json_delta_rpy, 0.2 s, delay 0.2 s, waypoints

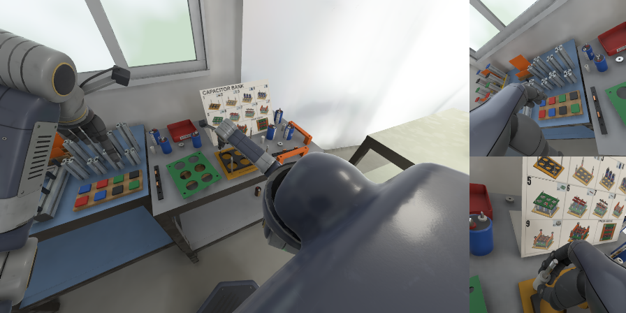R 548 -465 66, 27 11 -96, 45 -89 2, 7, tips 15 34 124, 25 59 125, 6 53 123, -10 43 56, -22 42 51. L 537 -65 327, 0 0 -100, -100 0 0, 96, tips 15 12 123, 21 -106 124, 4 -106 125, -13 -107 122, -28 -104 102. Base. Head -48 45. Camera 89 -63 594, 48 -52 -71, -74 -67 0

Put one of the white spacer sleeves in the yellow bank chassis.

{"right": {"position": {"x": 0.5, "y": 1.1, "z": -12.8}, "rotation": {"roll": 0.4, "pitch": -0.2, "yaw": 0.0}, "grip": 0.00, "thumb": {"thumb_x": 3.4, "thumb_y": 11.8, "thumb_z": -3.4}, "index": {"index_x": -3.2, "index_y": -11.9, "index_z": -4.0}, "middle": {"middle_x": 0.3, "middle_y": -0.5, "middle_z": -0.1}, "ring": {"ring_x": -0.2, "ring_y": 0.3, "ring_z": -0.2}, "little": {"little_x": 0.7, "little_y": -1.0, "little_z": 0.6}}, "left": {"position": {"x": 0.3, "y": 0.0, "z": -0.5}, "rotation": {"roll": -0.1, "pitch": 0.0, "yaw": 0.0}}}
